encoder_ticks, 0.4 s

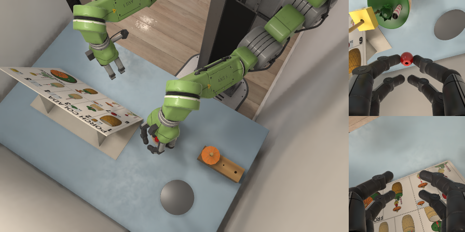R joints 1 -28 78 61 123 144 47, 453 -204 200, 0 1 -100, 26 97 0, 40, tips 18 -28 147, 18 28 147, -18 28 147, -18 -28 147. L joints -12 -13 67 63 40 -116 -56, 572 84 245, 37 -10 -92, 29 96 1, 16, tips 18 15 147, 18 -17 147, -18 -11 145, -18 9 145. Torso joints 839. Base. Camera 670 223 1040, -24 -17 -96, -62 79 2
2062,1728,2937,2740,3451,3686,2581,40,18,-28,147,18,28,147,-18,28,147,-18,-28,147,1907,1898,2809,2769,2502,729,1415,16,18,15,147,18,-17,147,-18,-11,145,-18,9,145,839,0,0,2048

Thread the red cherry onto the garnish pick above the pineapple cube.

2062,1730,2936,2740,3452,3686,2582,41,18,-29,146,18,28,147,-18,28,147,-18,-28,147,1822,1821,2950,2789,2556,589,1571,1,18,13,146,18,-14,146,-18,-14,146,-18,12,146,839,0,0,2048
